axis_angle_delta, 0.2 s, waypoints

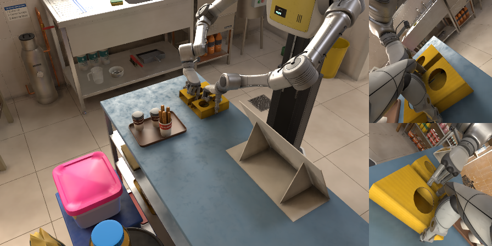R 510 -246 24, 26 -6 -96, 17 99 -1, 60, tips 10 -3 134, 17 98 135, 7 48 68, -11 46 60. L 482 -122 26, 14 -5 -99, 15 99 -3, 73, tips 8 13 132, 16 -105 136, 7 -48 81, -11 -44 71. Base. Camera 1440 805 1055, -49 -58 -66, -76 65 0

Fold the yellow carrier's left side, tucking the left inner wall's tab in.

right position: -0.1 -0.2 -0.3; rotation: -0.88 0.46 0.12 0.9; gripper: 4.5; thumb: -0.2 3.7 0.0; index: 0.3 -3.6 -0.2; middle: 0.0 0.0 0.1; ring: 0.0 0.0 0.0
left position: 0.0 0.0 -0.3; rotation: 0.14 0.72 -0.68 0.3; gripper: 5.3; thumb: 0.1 -0.7 0.1; index: 0.1 0.7 0.1; middle: 0.0 0.0 0.0; ring: 0.0 0.0 -0.1
base: 0.0 0.0 0.0
